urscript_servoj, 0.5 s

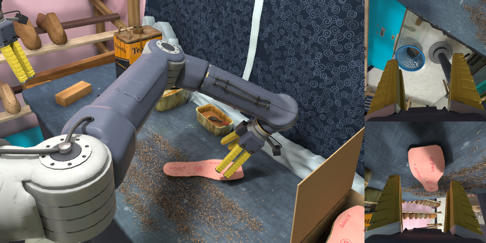R joints 88 17 111 89 48 129 -42, 440 -597 51, 20 51 -84, -93 36 0, 104. L joints 96 16 -81 90 140 -126 92, 593 12 276, 1 0 -100, -46 -89 0, 110. Camera -284 -319 732, 80 -16 -58, -15 -99 5
servoj([1.5382, 0.3017, 1.9300, 1.5485, 0.8314, 2.2572, -0.7393]) # right
rq_move(15) # right
servoj([1.6746, 0.2790, -1.4057, 1.5680, 2.4395, -2.1973, 1.6073]) # left
rq_move(0) # left

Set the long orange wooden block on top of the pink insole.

servoj([1.5615, 0.0608, 1.6802, 1.6557, 0.8064, 2.3189, -0.4405]) # right
rq_move(52) # right
servoj([1.7898, 0.4135, -1.4189, 1.7551, 2.5946, -2.2041, 1.6876]) # left
